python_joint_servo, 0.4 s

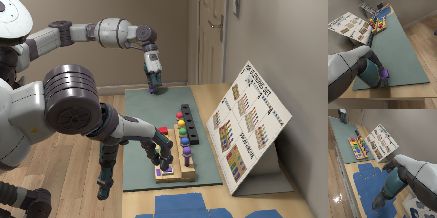R joints 88 112 -34 101 127 -75 -32, 499 -637 291, 0 0 -100, 87 50 0, 119, tips 21 -14 152, 30 130 154, 6 130 155. L joints 119 66 -81 98 117 -68 -53, 716 307 30, 0 -2 -100, -17 99 -2, 18, tips 21 -30 154, 23 -82 155, 8 -54 93. Torso joints 279. Base. Camera 443 -1235 763, 18 86 -48, 98 -22 -3
right.servo_j([1.537, 1.958, -0.599, 1.759, 2.215, -1.301, -0.558])
right.gripper.move(0.119)
right.move_thumb(0.021, -0.014, 0.152)
right.move_index(0.030, 0.130, 0.154)
right.move_middle(0.006, 0.130, 0.155)
left.servo_j([2.075, 1.151, -1.419, 1.719, 2.043, -1.183, -0.932])
left.gripper.move(0.018)
left.move_thumb(0.021, -0.030, 0.154)
left.move_index(0.023, -0.082, 0.155)
left.move_middle(0.008, -0.054, 0.093)
torso.move(0.279)
base.move(0.000, 0.000, 0.000)

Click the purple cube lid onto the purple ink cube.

right.servo_j([1.538, 1.959, -0.600, 1.759, 2.216, -1.301, -0.559])
right.move_thumb(0.021, -0.013, 0.152)
left.servo_j([2.083, 1.152, -1.408, 1.723, 2.048, -1.194, -0.922])
left.gripper.move(0.013)
left.move_thumb(0.021, -0.034, 0.153)
left.move_index(0.023, -0.080, 0.154)
left.move_middle(0.008, -0.054, 0.090)
